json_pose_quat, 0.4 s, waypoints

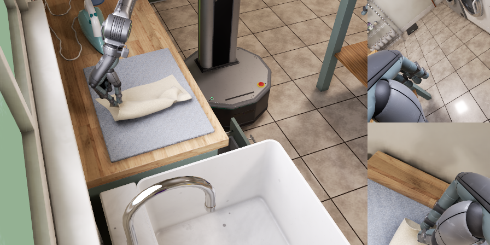R 728 -761 950, 24 22 -94, 2 -97 -22, 0, tips 18 43 149, 20 60 149, 8 53 75, -12 51 66, -26 50 61. L 729 265 1005, 0 0 -100, -100 0 0, 114, tips 18 13 147, 25 -124 148, 5 -124 149, -15 -125 145, -33 -123 122. Camera 1721 -848 1879, -64 21 -73, 34 94 -3
{"right": {"position": [0.728, -0.761, 0.950], "rotation": [0.112, -0.986, 0.006, -0.123], "gripper": 0.000, "thumb": [0.018, 0.043, 0.149], "index": [0.020, 0.060, 0.149], "middle": [0.008, 0.053, 0.075], "ring": [-0.012, 0.051, 0.066], "little": [-0.026, 0.050, 0.061]}, "left": {"position": [0.729, 0.265, 1.005], "rotation": [0.000, 0.707, -0.707, -0.001], "gripper": 0.114, "thumb": [0.018, 0.013, 0.147], "index": [0.025, -0.124, 0.148], "middle": [0.005, -0.124, 0.149], "ring": [-0.015, -0.125, 0.145], "little": [-0.033, -0.123, 0.122]}}

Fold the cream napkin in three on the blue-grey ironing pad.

{"right": {"position": [0.733, -0.772, 0.920], "rotation": [0.082, -0.976, -0.019, -0.201], "thumb": [0.019, 0.059, 0.144], "index": [0.022, 0.049, 0.145], "ring": [-0.012, 0.050, 0.067], "little": [-0.025, 0.049, 0.061]}, "left": {"position": [0.729, 0.265, 1.006]}}
